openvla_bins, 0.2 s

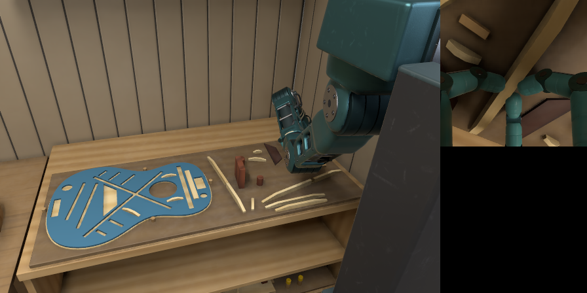R 271 30 1199, -1 85 52, -92 20 -33, 14, tips 0 -19 137, 12 7 135, -11 6 136. Base. Camera 665, 0 -85 -52

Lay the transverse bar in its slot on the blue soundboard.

128 125 126 128 128 128 0 128 129 127 128 127 128 129 127 127 128 128 128
